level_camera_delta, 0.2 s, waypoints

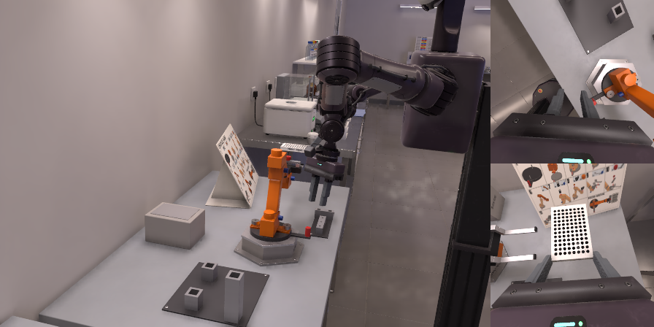R 298 474 1839, -56 81 13, 28 4 96, 80. L 231 482 1251, -14 98 -11, -63 0 78, 32. Base. Camera 1525, 1 29 96, 100 -4 0

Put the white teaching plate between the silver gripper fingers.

R493494469504504498490 L500500500500500500500 B500500500
